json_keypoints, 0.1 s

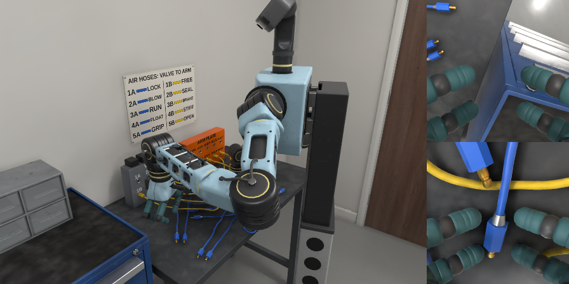R 230 -128 812, 0 0 -100, 51 -86 0, 24, tips 19 -20 109, 19 20 109, -19 20 108, -19 -20 108. L 302 371 1030, 0 0 -100, 0 100 0, 34, tips 19 25 110, 19 -25 109, -19 -25 109, -19 25 110. Base. Camera -79 995 1549, 32 -87 -37, -94 -34 -2
{"right": {"points": [230.1, -128.4, 932.2, 219.1, -109.4, 812.2, 241.7, -147.2, 812.3], "thumb": [18.6, -20.1, 108.6], "index": [18.6, 20.2, 108.5], "middle": [-18.6, 19.9, 108.5], "ring": [-18.6, -20.3, 108.4]}, "left": {"points": [302.0, 371.4, 1150.1, 302.3, 398.4, 1030.1, 302.3, 344.4, 1030.1], "thumb": [18.6, 25.1, 109.6], "index": [18.6, -25.1, 109.4], "middle": [-18.6, -25.1, 109.4], "ring": [-18.6, 25.1, 109.5]}, "base": [0.0, 0.0, 0.000]}

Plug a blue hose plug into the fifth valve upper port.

{"right": {"points": [232.1, -125.8, 930.2, 222.5, -110.7, 810.2, 240.3, -141.8, 810.2], "thumb": [18.6, -15.7, 109.6], "index": [18.6, 16.1, 109.5], "middle": [-18.6, 15.5, 109.4], "ring": [-18.6, -16.1, 109.4]}, "left": {"points": [302.4, 371.5, 1150.0, 302.6, 398.8, 1030.0, 302.6, 344.3, 1030.0], "thumb": [18.6, 25.6, 109.5], "index": [18.6, -25.5, 109.5], "middle": [-18.6, -25.8, 109.8], "ring": [-18.6, 25.7, 109.8]}}
